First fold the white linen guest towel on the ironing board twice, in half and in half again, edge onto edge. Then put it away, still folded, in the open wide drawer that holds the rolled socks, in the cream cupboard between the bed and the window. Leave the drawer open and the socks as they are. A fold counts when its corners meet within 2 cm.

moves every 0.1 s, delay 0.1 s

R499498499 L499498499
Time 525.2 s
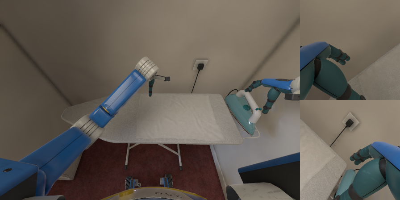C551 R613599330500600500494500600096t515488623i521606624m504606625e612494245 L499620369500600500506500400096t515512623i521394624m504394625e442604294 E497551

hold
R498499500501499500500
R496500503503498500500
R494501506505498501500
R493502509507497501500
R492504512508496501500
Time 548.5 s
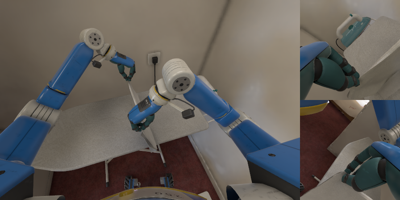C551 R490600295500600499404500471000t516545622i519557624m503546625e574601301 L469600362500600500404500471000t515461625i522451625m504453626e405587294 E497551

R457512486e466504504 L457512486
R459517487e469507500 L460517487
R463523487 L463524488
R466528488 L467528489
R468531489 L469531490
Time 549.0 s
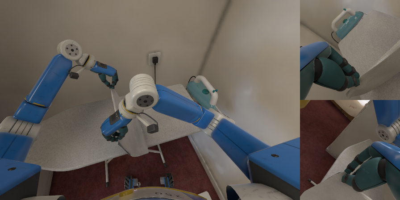C551 R471608290501600500404501471000t516545622i519557624m503546625e562603302 L451608356500600500404500472000t515461625i522451625m504453626e397591284 E497551

R470533489e488502498 L470532490
R471534489e488500500 L470533490
R471533490 L471532490
R470534490 L471533491
R470533490 L471533491
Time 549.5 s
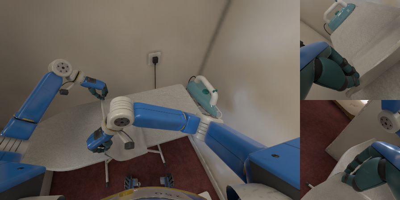C551 R454626284501600500404501471000t516545622i519557624m503546625e551606299 L433626351500600500404500472000t515461625i522451625m504453626e390597269 E497551

R472534490 L472534491
R473535490 L474533491
R477531491 L478529492
R481526493 L482525493
R487518495 L487518495
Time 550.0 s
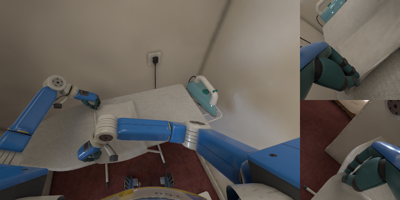C551 R440643280501600500404501471000t516545622i519557624m503546625e543610293 L420643347501600500404501472000t515461625i522451625m504453626e389600262 E497551

R491512496 L492512497
R496506497 L497505498
hold
hold
hold
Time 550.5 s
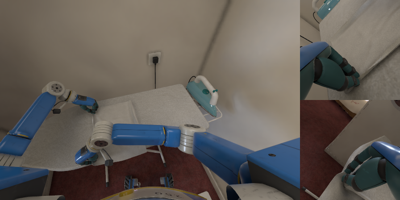C551 R437648279500600500404500471000t516545622i519557624m503546625e541611292 L417648346500600500404500472000t515461625i522451625m504453626e389601261 E497551

hold
R501499499
Rt502521490i501486494m502493496 Lt504470486i497519491m501509495
Rt500506496i501495497m501503498 Lt502486494i499502499m500497498
Rt499489501i501506500m500516501 Lt501505498i499489500m499486500
Rt498482502i501509501m501520501 Lt500512499i500484501m497483500
Rt498480503i501510502m502518501 Lt500515500i499482500m498483500
